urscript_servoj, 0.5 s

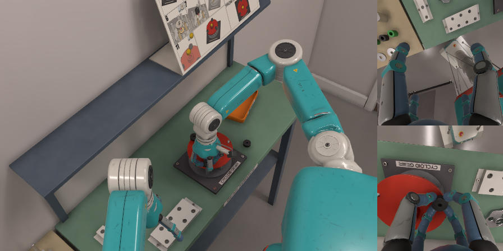R joints 71 83 -73 124 -87 79 -151, 373 -333 98, -1 1 -100, 89 45 0, 21, tips 0 -17 123, 17 0 123, 0 17 122, -18 0 123. L joints 116 32 -74 81 -63 98 -15, 419 17 323, 0 0 -100, 0 -100 0, 126, tips 0 73 123, 73 0 123, 0 -73 123, -73 0 123. Torso joints 456. Camera 197 328 1100, 21 -61 -77, -96 -27 -5
servoj([1.2474, 1.4564, -1.2799, 2.1603, -1.5184, 1.3718, -2.6350]) # right
rq_move(212) # right
set_thumb([0.000, -0.017, 0.123]) # right
set_index([0.017, 0.000, 0.123]) # right
set_middle([0.000, 0.017, 0.122]) # right
set_ring([-0.018, 0.000, 0.123]) # right
servoj([2.0180, 0.5659, -1.2977, 1.4111, -1.1068, 1.7031, -0.2564]) # left
rq_move(0) # left
set_thumb([0.000, 0.073, 0.123]) # left
set_index([0.073, 0.000, 0.123]) # left
set_middle([0.000, -0.073, 0.123]) # left
set_ring([-0.073, 0.000, 0.123]) # left
set_torso([0.456])

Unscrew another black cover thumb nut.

servoj([1.2393, 1.4557, -1.2666, 2.1600, -1.5160, 1.3824, -2.9059]) # right
rq_move(241) # right
set_thumb([0.000, -0.012, 0.120]) # right
set_index([0.010, 0.001, 0.120]) # right
set_middle([0.002, 0.010, 0.119]) # right
set_ring([-0.009, 0.001, 0.119]) # right
servoj([2.0178, 0.5660, -1.2978, 1.4123, -1.1068, 1.7026, -0.2553]) # left
